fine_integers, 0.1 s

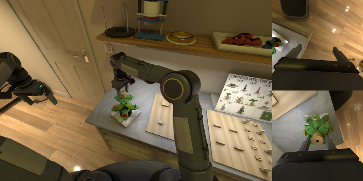R 512 68 1104, 0 -1 -100, -75 66 0, 52. L 400 464 1163, 0 0 -100, 0 100 0, 110. Base. Camera 54 0 1586, 70 -2 -71, -3 -100 0
51185,6833,110378,12962,-28562,72,5179,40009,46443,116285,-2,-31395,7,11000,0,0,0

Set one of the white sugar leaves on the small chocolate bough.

51180,6775,110638,12965,-28573,63,5179,40002,46420,116297,-1,-31391,-3,11000,2,10,2
